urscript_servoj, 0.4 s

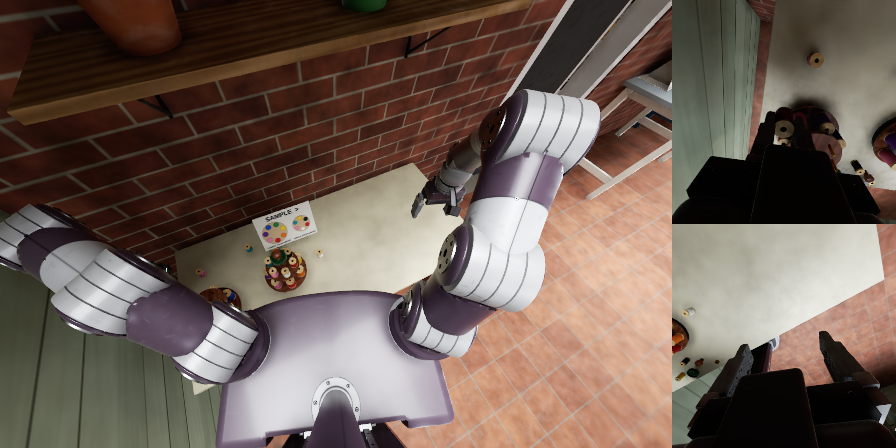R joints 25 14 28 102 0 36 -25, 386 -339 1132, 0 0 -100, 0 -100 0, 94. L joints 57 45 31 85 1 19 -36, 281 524 957, 1 1 -100, 36 -93 -1, 26. Torso joints 884. Base. Camera 10 -5 1743, 51 -5 -86, -10 -100 0
servoj([0.4354, 0.2492, 0.4855, 1.7837, -0.0014, 0.6239, -0.4342]) # right
rq_move(0) # right
servoj([0.9932, 0.7789, 0.5460, 1.4775, 0.0100, 0.3239, -0.6293]) # left
rq_move(185) # left
set_torso([0.884])
set_base([0.000, 0.000, 0.0000])

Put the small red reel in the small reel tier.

servoj([0.4351, 0.2515, 0.4847, 1.7812, -0.0007, 0.6251, -0.4347]) # right
servoj([1.1145, 0.5159, 0.6798, 1.7923, 0.0445, 0.1488, -0.7940]) # left
rq_move(211) # left
set_base([0.000, 0.000, -0.0001])
